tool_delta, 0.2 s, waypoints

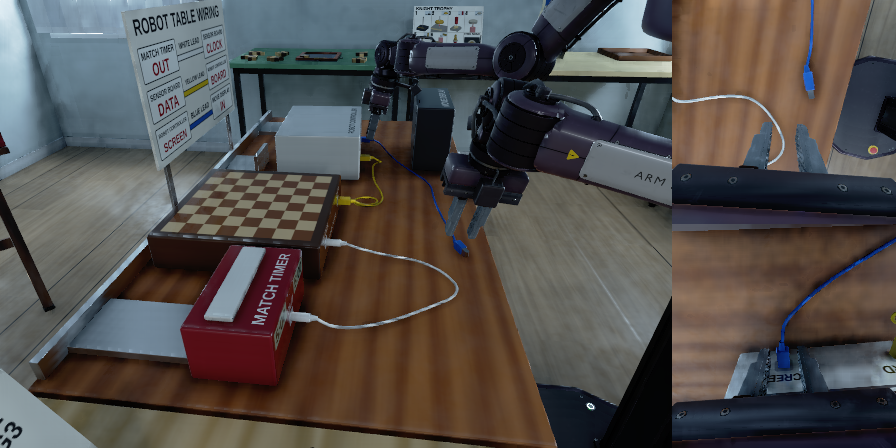R 94 380 1162, -21 98 2, -8 0 -100, 30. L 200 354 596, -15 97 17, 99 15 -3, 26. Base. Camera 1216, 0 50 87, 100 1 0

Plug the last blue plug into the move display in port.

R500501481500500500500 L507505507499500494500 B500500500
